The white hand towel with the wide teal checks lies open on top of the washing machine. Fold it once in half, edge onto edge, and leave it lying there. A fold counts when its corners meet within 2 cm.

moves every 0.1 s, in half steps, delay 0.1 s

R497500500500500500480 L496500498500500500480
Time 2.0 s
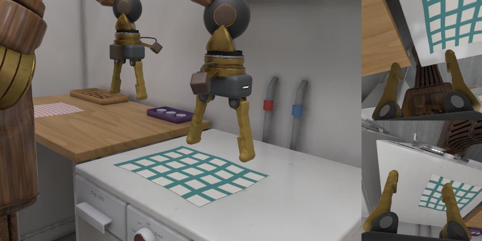C514 R516550390500600500429499570100e457443393 L464542474500600500571500430100e393454473

R502502510500488500500 L506504498500514500500
R509508530500466500500 L518516497500534500500
R517516556500440500500 L532534497500562500500
R525526578500420500500 L542550497500584500500
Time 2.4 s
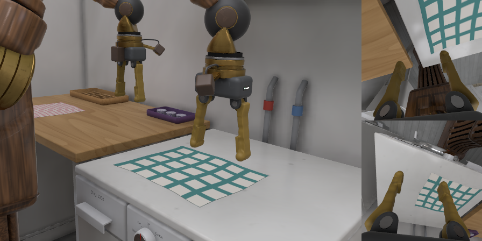C514 R517551393499600500421499561080e458443393 L466544474500600500562500422080e394455474

R530534592502406499500 L545562498500598500500
R530540596502400499500e567552534 L545566498499604498500
R530544596502398499500e570560537 L542570497499606498500
R528548593502398499500e572568540 L539572497499608498500
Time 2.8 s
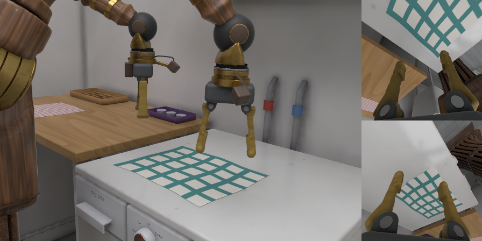C514 R522557409499600500400499510080e465447394 L475555474499600500509500400080e402466479

R526554587502402499500 L534572496500604500500
R524558576502406499500 L528568495500598500500
R518558558502418499500 L519560496500586497500
R511554541502432499500 L512550496500572497500
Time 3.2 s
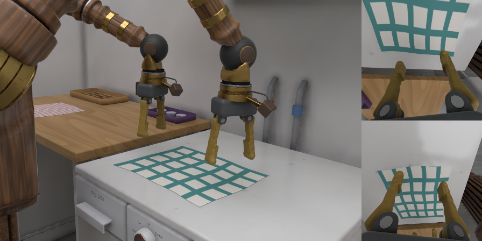C514 R527567424499600499412499452080e474455398 L481567474499600500449499414080e410480482

R505540521502454499500 L506534498500548497500
R500522507 L500518497500526500500
hold
hold
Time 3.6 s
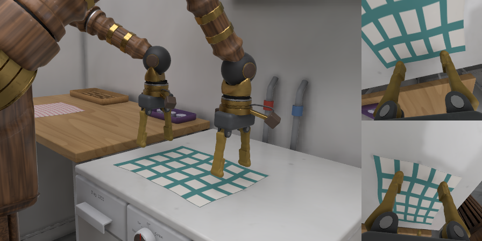C514 R528573428500600500427500431080e481461399 L483573474499600500428499431080e412487483

R498498497
hold
hold
hold
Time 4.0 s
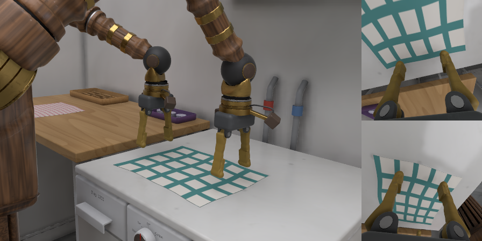C514 R528573428500600500427500431080e481461399 L483573474499600500427499431080e412487483

R497496495 L493496497
hold
R497496495 L495496496
L495496496
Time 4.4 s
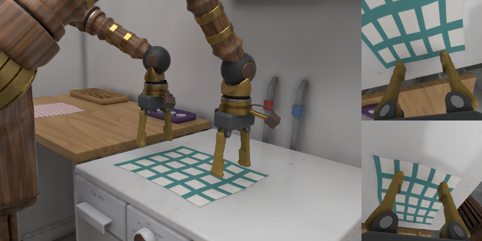C514 R528573428500600500427500431080e481461399 L483573474499600500427499431080e412487483

hold
hold
R498502497 L496502498
R497520500 L497520500500500497500
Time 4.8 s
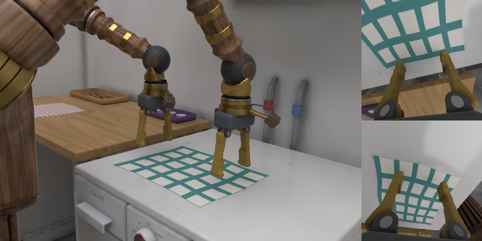C514 R528573428500600500427500431080e481461399 L483573474499600500427499431080e412486483

R498538501 L498538501
R498546501500498500500 L498548501
R499542498 L497544500
R499530498 L496530498
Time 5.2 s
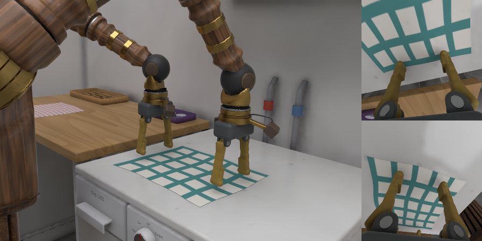C514 R528579429500600500428500431080e483464400 L483579474500600500427500431080e413489483

R498518497502500499500 L495516496
R498510497 L496508498
R498506497 L496506498
hold
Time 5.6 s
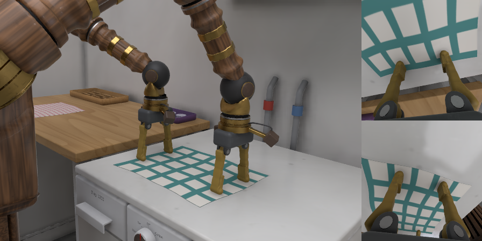C514 R528583429500600500428500431080e485467401 L483583474500600500427500431080e414492483

hold
hold
R498504497
L496506498
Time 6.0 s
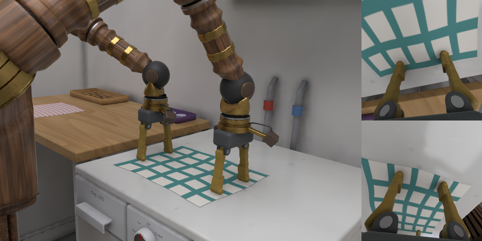C514 R528583429500600500428500431080e485467401 L483583474500600500427500431080e414492483

hold
R498504497500500500490 L496506498500498500490
R498506497500500500490 L496504498502498499490
R499506498499500498490 L496506498502500499490
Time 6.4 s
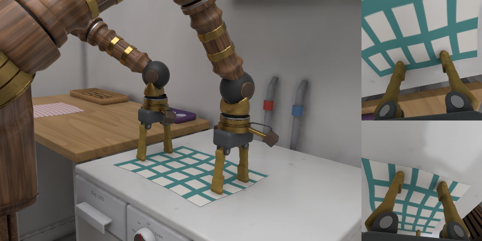C514 R528583428500600500428500431072e485467401 L483583474501600500428500431077e414492483

R499506498500500500490 L495506496500500500490
R499506498500500500490 L496506498500500500490
R498506497500500500493 L496508498500500500490
R498504497500500500490 L496506498503500500490
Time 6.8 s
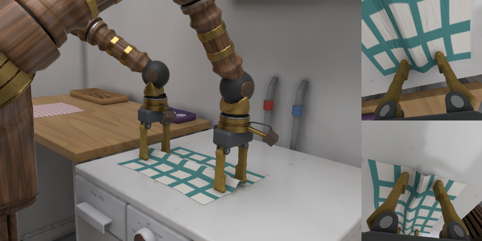C514 R528582429500600500428500431056e485467401 L483582474501600500428500431058e414492483

L494506499500500500493
R499506498500500500490 L496506498500500500490
hold
R498504497500500500490 L496506498503500500490
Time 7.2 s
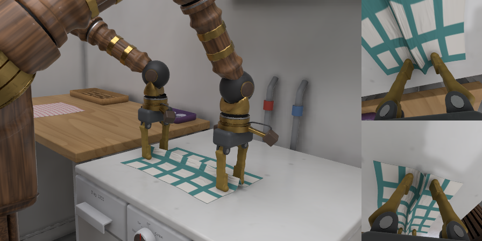C514 R528583429500600500428500431039e485467401 L483582474501600500428500431042e414492483

R498504497500500500490
R499504496500500500490 L496506498500502500490
hold
R498504497500500500493 L494504499500500500490
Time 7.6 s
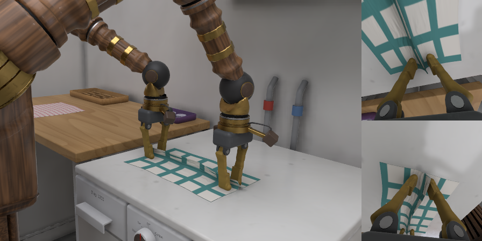C514 R528583429500600500428500431021e485467401 L483583474500600500428501431023e414492483

L494506499500500500490
R498504497500500500493 L495504496500500500493
R499504498500500500493 L496504498500500500493
R499502498 L496504498
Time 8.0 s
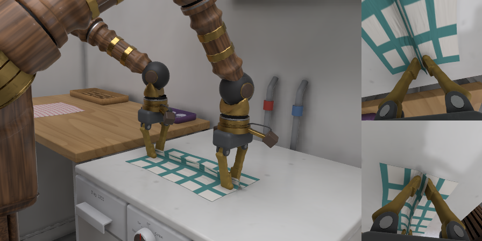C514 R528583429500600500428500431005e485467401 L483583474500600500428500431004e414492483

R498504497500500500495
L495504496
hold
hold
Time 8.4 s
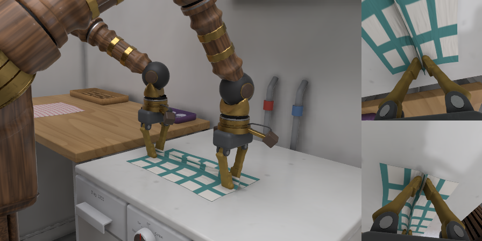C514 R528583429500600500428500430003e485468401 L483583474501600500428500431003e414492483

R499484498504500495500 L497486500505500494500
R504462502512500489500 L501464502511500488500
R512432511518500480500 L511434512518500480500
R523412518524500476500 L521412520524500476495
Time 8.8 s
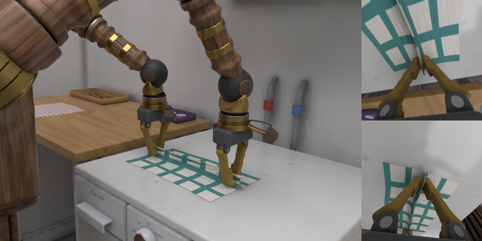C514 R529580429504600504428506431003e484465400 L484580475505600504428506431003e413489482

R536410534527500472500 L534410535527500472500
R548418545527500472500 L546418546527500472500e497486495
R560432555527500472500 L557432558528502471500e505512507
R568444562528500471500 L565442565528500471500e509532513
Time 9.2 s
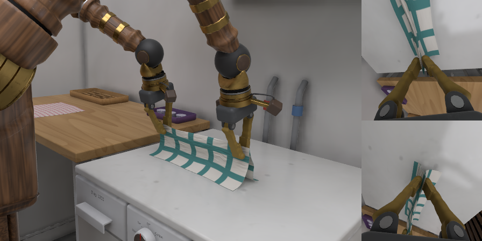C514 R536565436520596519431528433003e479456393 L490566481520596519431528433002e410477478

R570458566528500471500 L566458566528500471500e518548512
R568468562527502472500 L565468562527500472500e523556508
R563478556524502476500 L557478558524500476500e525560507
R552484547520500479500 L546484548520500479500e524562510
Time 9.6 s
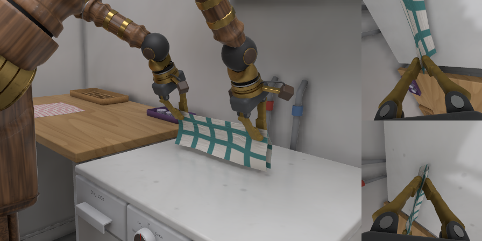C514 R548558447535587534437549439003e481457391 L502558493536587534437549440002e410479479

R531492527512500486500 L528490529512500486500
R512494511 L509496513
hold
hold
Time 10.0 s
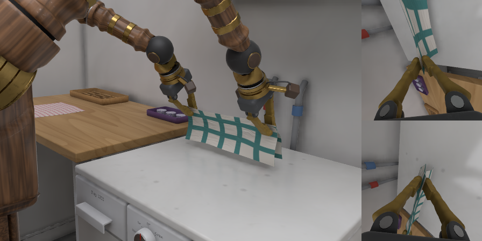C514 R553557453541582540441557443003e484460391 L508557498542582539441557443002e412482479

hold
hold
hold
hold
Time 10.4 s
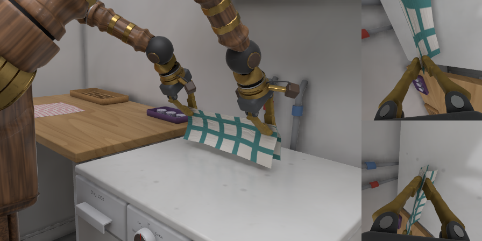C514 R553557453541582540441557443003e484460391 L508557498542582540441558443002e412482479

R483514483504500495500 L481514484505500494500e508522504
R467530467508500490500 L465528471509500492500e503514508
R451538451509500489500 L449538455510500490500e500510510
R445536446509500489500 L441536446510500490500e498514518
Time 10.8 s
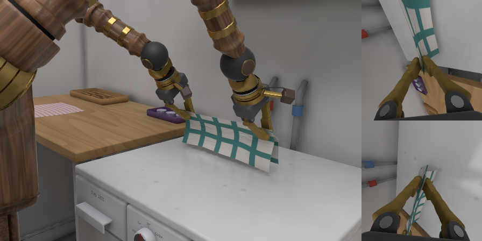C514 R550560450544579542443561445003e484460390 L505560496544579542443561445002e411481479

R443534442509500492500 L440534445509500492500e498520526
R442532441509500492500 L438532443509500492500e501528529
R443532442509500492500 L441532443508500490500e505528518
R444532444509500492500 L442532445507500493500e509532516
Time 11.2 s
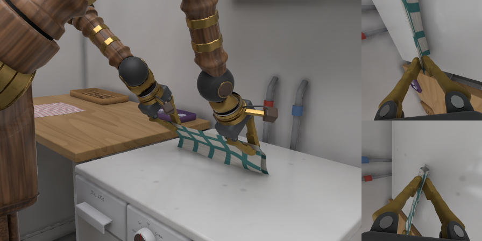C514 R541566440548575546446567448003e486459382 L495566486549574546446567449002e410479481

R445538446507500493500 L445538448505500494500e511540516
R448542446505500494500 L446542450504498495500e513554522
R451544451 L451544454e513560525
R459540458 L455540460e513554518
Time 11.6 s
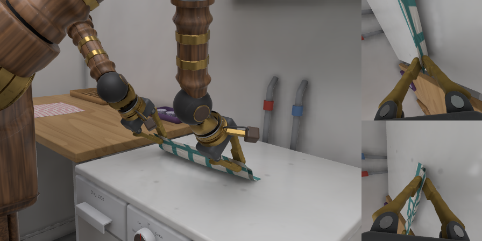C514 R532573432551570549449571451003e490462376 L486573478552571548449571451002e411482483

R466530465 L466530468502500499500e511540509
R476518476 L474520477
R486508483 L483508485
hold
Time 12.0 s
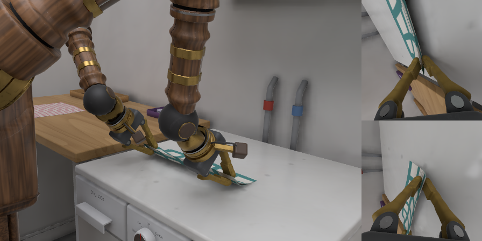C514 R526578427551570550450571451003e494466374 L481578472552570549450572452002e412488484

hold
hold
R495496493500500500517 L495496496501500502517
R493492490498500501523 L492492491500500503523
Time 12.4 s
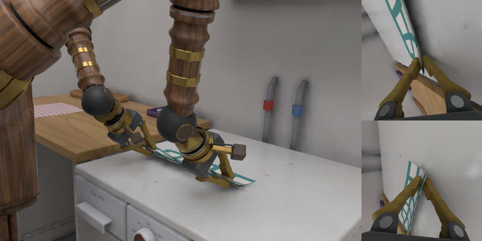C514 R526578426551570549450571451003e494467374 L480578472552570549450572452002e412488483

R488484486 L485484486
R482478481497500502511e491488504 L479480480497500502514
R473472472493500505500 L470472475493500505500
R468464461490500510516 L462464470490500510517
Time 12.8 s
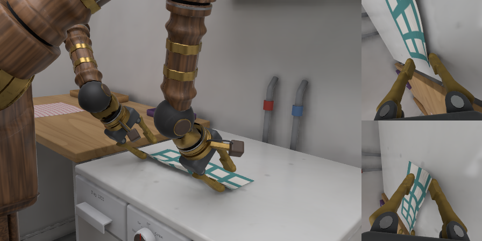C514 R524576424550572549449570450035e492464372 L478576470551571548448570451034e412486483

R467450452484500516500 L451448468484500516500
R468434444480500521521 L443436471480500521521e458462541
R475418439476500524500 L440420476477500526500e444460553
R483408437474500525510 L438410485473500528510e436462559
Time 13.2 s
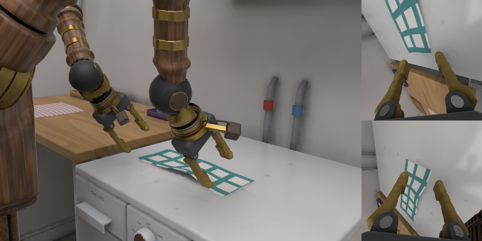C514 R518567416543580542443560444065e483453367 L470567465544580541442560445064e407478486

R490410444474502525500 L445410492475500527500e438470558
R494420453477502523500 L455422495477500523500e448484551
R498446470484502516500 L473450497
L487476499493500507500
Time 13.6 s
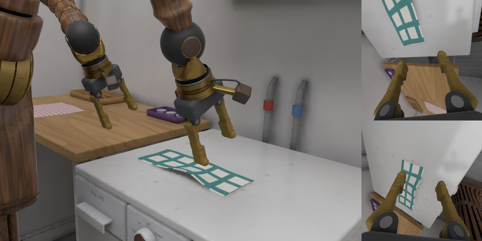C514 R517553407531591529435542437070e464441362 L461553464531590529435543438070e396470494

L496492498
hold
hold
hold
